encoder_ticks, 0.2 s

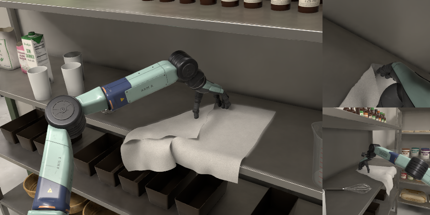R joints 105 -55 99 59 64 64 -13, 561 458 14, 1 1 -100, 90 44 1, 96, tips 15 -9 122, 21 106 124, 4 106 125, -13 107 122, -28 103 103. Camera 245 -662 640, 12 88 -46, 98 -17 -8
3247,1422,3170,2725,2771,2773,1901,96,15,-9,122,21,106,124,4,106,125,-13,107,122,-28,103,103

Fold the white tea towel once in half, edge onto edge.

3322,1359,3141,2605,2746,2814,2081,96,15,-8,122,21,106,125,3,105,126,-13,107,122,-28,104,102
